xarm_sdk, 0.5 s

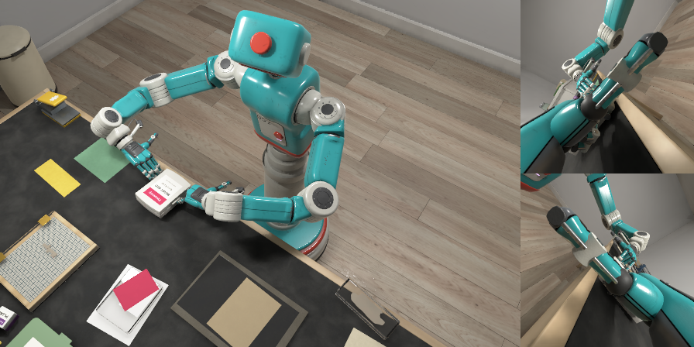R 396 -166 3, 1 32 -95, 3 95 32, 52, tips 80 1 21, 14 65 83, 3 61 84, -8 65 82, -19 69 67. L 400 -12 3, 0 -31 -95, 5 95 -31, 30, tips 81 -1 21, 10 -56 83, 3 -27 42, -6 -25 39, -25 -59 72. Camera 748 438 872, -47 -35 -81, -59 81 0
right.set_servo_cartesian([396.4, -165.6, 3.5, 161.3, 0.1, 178.4])
right.set_gripper_position(697)
right.move_thumb(80.4, 1.1, 20.9)
right.move_index(14.0, 64.9, 83.1)
right.move_middle(2.5, 60.9, 84.0)
right.move_ring(-8.1, 64.9, 81.8)
right.move_little(-19.2, 68.6, 67.4)
left.set_servo_cartesian([399.9, -11.6, 3.2, -161.9, 1.1, 177.2])
left.set_gripper_position(405)
left.move_thumb(80.6, -1.1, 20.8)
left.move_index(9.9, -55.6, 83.1)
left.move_middle(3.3, -26.7, 42.2)
left.move_ring(-6.4, -24.7, 38.5)
left.move_little(-25.2, -59.1, 71.9)

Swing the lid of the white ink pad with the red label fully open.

right.set_servo_cartesian([395.9, -162.1, 2.2, 161.7, 0.0, 178.9])
right.set_gripper_position(796)
right.move_thumb(81.0, 0.2, 21.0)
right.move_index(14.3, 69.5, 81.9)
right.move_middle(2.7, 70.9, 82.6)
right.move_ring(-8.3, 70.2, 80.6)
right.move_little(-18.6, 68.6, 67.6)
left.set_servo_cartesian([401.2, -14.5, 3.7, -162.3, 9.0, 177.2])
left.set_gripper_position(506)
left.move_thumb(80.6, -1.0, 20.7)
left.move_index(21.4, -71.0, 80.7)
left.move_middle(3.3, -26.8, 42.1)
left.move_ring(-6.5, -25.0, 39.1)
left.move_little(-16.5, -69.9, 66.3)
